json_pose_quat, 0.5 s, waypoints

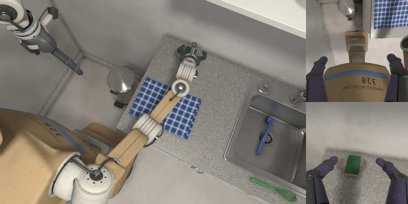R 705 -346 1091, 83 8 -55, 11 -99 2, 83, tips 0 -50 146, 0 50 147. L 284 -15 1413, 0 0 -100, 0 -100 0, 126, tips 0 75 146, 0 -74 147. Camera 142 -389 1956, 27 12 -96, 43 -90 1
{"right": {"position": [0.705, -0.346, 1.091], "rotation": [0.019, -0.880, -0.052, -0.472], "gripper": 0.083, "thumb": [0.000, -0.050, 0.146], "index": [0.000, 0.050, 0.147]}, "left": {"position": [0.284, -0.015, 1.413], "rotation": [0.001, -1.000, 0.000, 0.001], "gripper": 0.126, "thumb": [0.000, 0.075, 0.146], "index": [0.000, -0.074, 0.147]}}

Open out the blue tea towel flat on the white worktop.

{"right": {"position": [0.600, -0.398, 1.068], "rotation": [0.084, -0.879, -0.213, -0.418], "gripper": 0.074, "thumb": [0.000, -0.046, 0.146], "index": [0.000, 0.045, 0.147]}, "left": {"position": [0.284, -0.015, 1.414]}}
